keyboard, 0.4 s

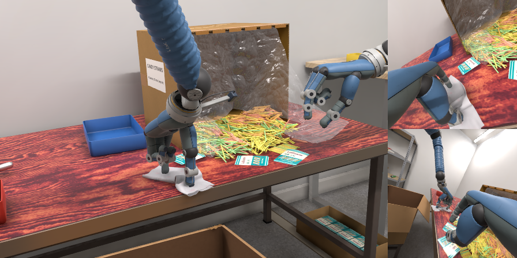R 349 327 1154, -46 87 -18, -88 -47 1, 15, tips 26 46 198, 34 103 200, 7 71 120, -19 64 106. L -75 446 1063, 0 100 0, 61 0 -79, 62, tips 28 -15 198, 27 -135 200, 11 -70 117, -19 -65 104. Camera 473, -2 29 96, 100 6 0

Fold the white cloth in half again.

L> a6 s5 e11 x1
